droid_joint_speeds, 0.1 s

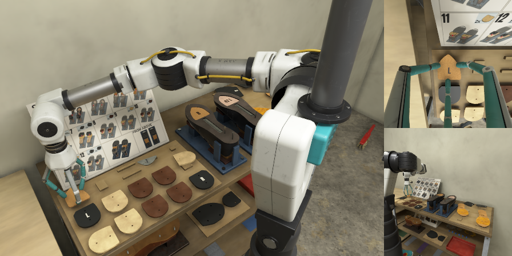R joints 85 -6 -102 45 -86 77 12, 602 160 33, 0 0 -100, -78 -63 0, 49, tips 0 -29 198, 27 16 199, -28 16 199. Torso joints 364. Base. Camera -67 510 823, 42 -66 -62, -84 -54 0

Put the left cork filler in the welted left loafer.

[0.20, 0.69, 0.01, 1.02, -0.03, 0.02, 0.32, 0.81, 0.000, 0.000, 0.000, 0.000, 0.000, 0.000, 0.000, 0.000, 0.000, 0.000, 0.000, 0.000, 0.00]
